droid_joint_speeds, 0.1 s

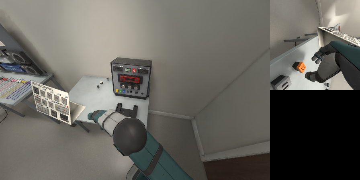R joints -93 51 86 -1 -52, 45 695 79, 46 31 -83, -67 74 -10, 38, tips 15 20 125, 21 74 125, 4 74 125. Torso joints 600. Base. Head 42 48. Camera -2 226 790, 50 45 -74, 67 -74 0

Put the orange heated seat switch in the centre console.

[-0.02, 0.04, -0.02, 0.06, 0.08, 0.60, 0.000, 0.000, 0.000, 0.000, 0.000, 0.000, 0.000, 0.000, 0.000, 0.000, 0.000, 0.000, 0.00, 0.00, 0.00]
